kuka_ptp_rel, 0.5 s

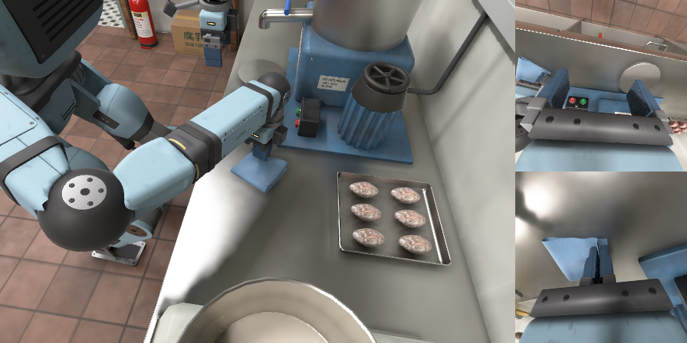R joints 70 28 -88 90 72 -91 87, 595 -142 19, -5 -13 -99, 40 91 -14, 3. L joints 74 23 -77 115 79 -102 89, 457 38 173, 0 0 -100, 0 100 0, 94. Torso joints 308. Camera 625 -619 576, -5 60 -80, 99 14 5

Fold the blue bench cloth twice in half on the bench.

R: PTP_REL {A1 -0.73, A2 0.93, A3 1.38, A4 0.89, A5 -0.01, A6 2.23, A7 0.75}
R: GRIP(11.2)
L: PTP_REL {A1 0.01, A2 0.03, A3 0.01, A4 0.06, A5 0.01, A6 -0.01, A7 0.03}
